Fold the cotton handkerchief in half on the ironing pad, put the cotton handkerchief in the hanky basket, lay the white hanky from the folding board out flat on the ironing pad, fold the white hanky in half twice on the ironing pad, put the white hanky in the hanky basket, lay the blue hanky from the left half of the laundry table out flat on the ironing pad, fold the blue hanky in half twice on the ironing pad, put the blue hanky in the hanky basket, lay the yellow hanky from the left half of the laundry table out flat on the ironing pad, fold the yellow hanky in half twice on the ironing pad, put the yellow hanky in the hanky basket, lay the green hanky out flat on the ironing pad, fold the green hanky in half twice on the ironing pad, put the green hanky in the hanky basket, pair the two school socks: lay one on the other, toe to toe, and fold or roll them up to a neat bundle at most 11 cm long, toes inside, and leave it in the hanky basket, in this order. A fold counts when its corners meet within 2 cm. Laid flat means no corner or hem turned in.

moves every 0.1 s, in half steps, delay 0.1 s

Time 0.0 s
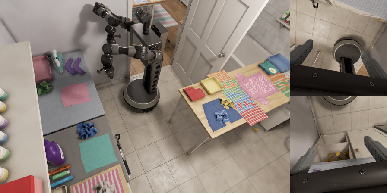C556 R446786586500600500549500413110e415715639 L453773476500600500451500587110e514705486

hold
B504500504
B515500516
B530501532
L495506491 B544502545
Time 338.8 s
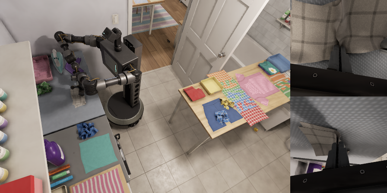C556 R370840496511578439584526548002e327764586 L379846478477597498493500600002e425750434

hold
hold
R500496500 L503492497500500500504
R501492498 L508476494
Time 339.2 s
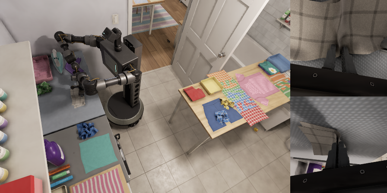C556 R370840496511578439584526548002e327764586 L379846478477597498493500600014e425750434

R503482497500498503500 L514456483500502500511
R502472494504494508500 L523444472502504504500e535454467
R501464493510488513500 L529444459502508510506
R502460491515482520500e512424442 L532452449504512514500
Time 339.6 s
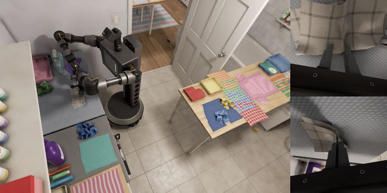C556 R370836496510580440581528551002e327757582 L383837473475597499494499600031e433741427

R502458488516476524500e516418440 L532460446506514515504
R500458487515472526500e521420444 L528464448507514516500
R499458486513470524500e521432453 L523466457506512515504
R499460489512470520500e522446461 L517470467504510514500
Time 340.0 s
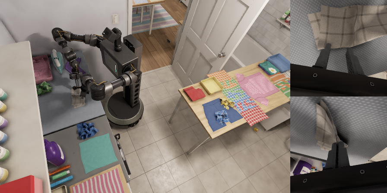C556 R370829494506586449568533565002e330745574 L388829464466594505503496600035e445739415

R497462487510468519500e520450470 L513472472504510514503
R497462487510466519500 L510474472504512514500
R497462487510466519500 L512474471504512514504
R499462486510466519500 L512476471505510512500
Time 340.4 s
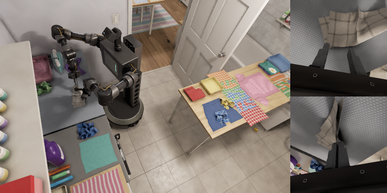C556 R370821491504590458546536581002e334734567 L391823457457590511512494599042e458739406

R496462486509466518500 L512474471505510512500
R496462486509466518500 L511476475504510511500
R496464489507466519500 L508478478503510513505
R497466487506466518500 L507480480503510513500
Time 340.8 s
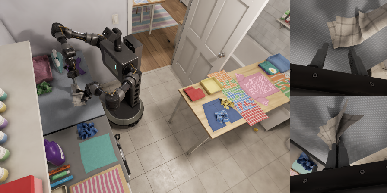C556 R369812488501594465517534593002e340724561 L394817451450585518521492597051e473742398

R495468488504466517500 L507480482504508511500
R495468488504466517500 L504484485504508511500
R492468491501464517500e521468497 L502486488504508511503
R492468491501462517500 L502486488504508511500
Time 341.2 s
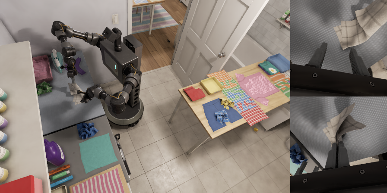C556 R368806486498595468493532595002e343720560 L395814448445580523527491596051e480744395

R495470491503464515500 L501484490502508510500
R496470489503464515500 L502486488504508508500
R493470489501464517500 L501486490504508508500
R493470489501464517500 L502488491504508511500
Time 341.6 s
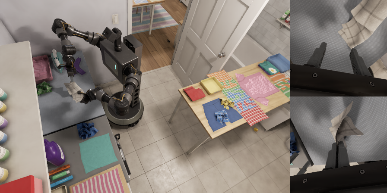C556 R367799483495595469461527588002e347713559 L395811445441575528533491594054e488747392

R493468489503464515500 L502486491504508511505
R495470491501464514500 L502486491502508510500
R493470489500464516500 L501486490502508510500
R492472491500464516500 L499488492502508510500
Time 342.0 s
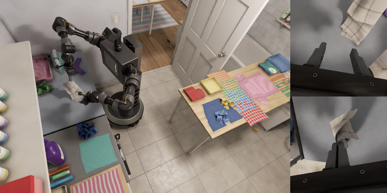C556 R366793481493595469437520575002e350709559 L395808443437570534540492591059e494750391

R491474492500464516500e516480506 L498488493504508511504
R492476494498464514500 L498488496504508511500e521506497
R494476495498464514500 L497488497504508511500
R491476495498464514500 L497486497502510510500
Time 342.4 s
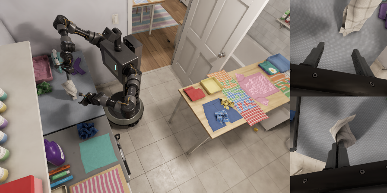C556 R364788479491594467420513559002e352706560 L395806442435565538545493589063e497752390

R490478497500464513500 L496488499502510510504
R491478495500462513500 L496488499504508511500
R491476495497462513500 L497490497505508509500
R491476495497464513500 L497488497504508511500
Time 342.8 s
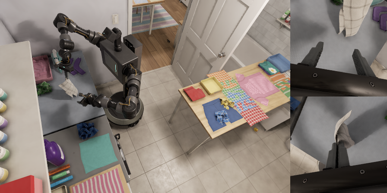C556 R362783478491593464405504532002e353704563 L394803441432559545551494586067e500754390

R493476496498464514500 L496488499504508511503
R493480496498462514500 L494488500504508511500
R493482496498462514500e505492512 L494488500502508510500
R493486496498464514500e504492514 L494488500502508510500
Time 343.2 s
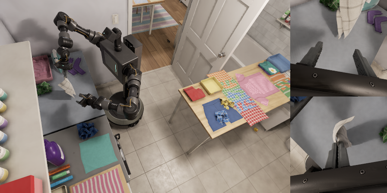C556 R361778478492591460401496510002e353703565 L393801441431553550556496583070e502756390

R493488499498464514500e503494513 L495488503504508508500
R494490500497464513500e498498514 L493490505505508509500
R494492500497466513500 L493490505502508510500
R496492499498468512500 L493490505502508510500
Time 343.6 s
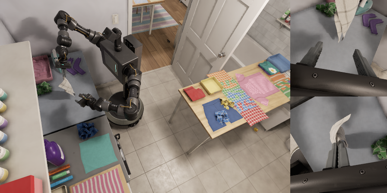C556 R359776477494590457403484481002e353702569 L392799442431546555562498579070e502759389

R497494500499474510500 L496492505502506507500
R497496500499480507500 L497496503503504505500
R499496502499488504500 L499496502
R500498500
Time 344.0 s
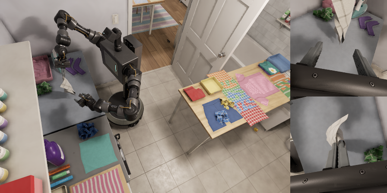C556 R358775477496589456409478465002e353702570 L391797442431543559565500576070e502760389

hold
hold
hold
hold
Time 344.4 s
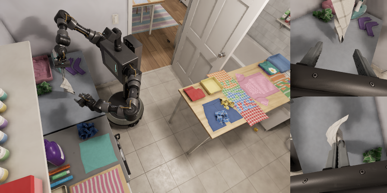C556 R358775477496589455410478464002e353702570 L391797443431542559565500576070e502760389

hold
hold
hold
hold
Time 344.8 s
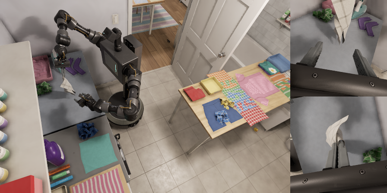C556 R358775477496589455410478464002e353702570 L391797442431542559565500576070e502760389

hold
hold
hold
hold
hold
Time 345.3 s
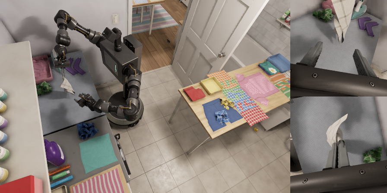C556 R358775477496589455410478464002e353702570 L391797442431542559565500576070e502760389

hold
hold
hold
R499498502501514496500
R497496503501528490500
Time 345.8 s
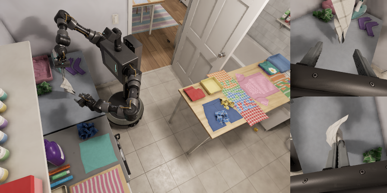C556 R358774477495589456408479467002e353702570 L391797442431542559565500576070e502760389

R497494503502544486500
R496494505501552483500
R496494505501558480500
R496494505501560480500e509492489
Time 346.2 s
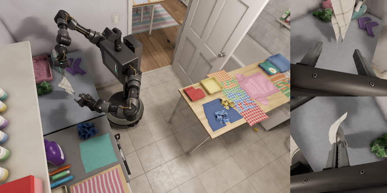C556 R358773478492590458401489495002e354702569 L391797442431542559565500576070e502760389

R496494505502560478500
R496494505502560478500
R497494503501560477500
R496494505501560480500
